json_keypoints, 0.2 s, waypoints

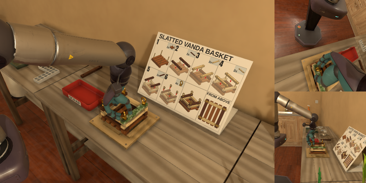R 488 -106 118, 38 -25 -89, -68 58 -45, 33, tips 15 24 124, 24 72 125, 5 72 125, -10 41 58, -22 41 53. Base. Camera 189 -617 672, 46 65 -61, 81 -58 -1
{"arm": {"points": [442.5, -75.8, 224.6, 506.1, -121.8, 129.9, 470.2, -90.9, 105.8], "thumb": [15.3, 24.2, 124.1], "index": [24.2, 72.2, 124.9], "middle": [5.3, 72.5, 125.1], "ring": [-10.4, 41.4, 58.3], "little": [-22.2, 40.6, 53.1]}, "base": [0.0, 0.0, 0.000]}

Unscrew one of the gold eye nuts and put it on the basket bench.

{"arm": {"points": [469.2, -54.1, 226.4, 494.5, -130.1, 132.7, 483.3, -80.8, 106.9], "thumb": [15.4, 21.5, 124.1], "index": [24.0, 73.1, 124.9], "middle": [6.4, 73.3, 125.1], "ring": [-10.5, 40.2, 63.1], "little": [-21.3, 39.8, 57.5]}, "base": [-0.1, 0.1, 0.000]}
